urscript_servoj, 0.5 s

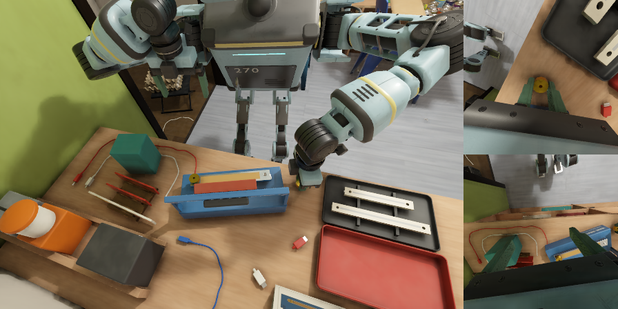R joints 135 42 -64 117 -63 115 -97, 389 -189 235, 0 0 -100, 0 100 0, 110. L joints 146 28 -124 98 -70 67 159, 532 154 20, 0 0 -100, 99 17 0, 27. Torso joints 345. Camera 841 56 624, -54 -17 -82, -14 98 -11
servoj([2.3543, 0.7382, -1.1214, 2.0396, -1.1025, 2.0098, -1.6931]) # right
rq_move(0) # right
servoj([2.5455, 0.4861, -2.1558, 1.7023, -1.2214, 1.1755, 2.7750]) # left
rq_move(193) # left
set_torso([0.345])

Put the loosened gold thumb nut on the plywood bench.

servoj([2.3540, 0.7377, -1.1216, 2.0386, -1.1029, 2.0100, -1.6936]) # right
servoj([2.5395, 0.4874, -2.1582, 1.7009, -1.2277, 1.1696, 2.7741]) # left
rq_move(151) # left
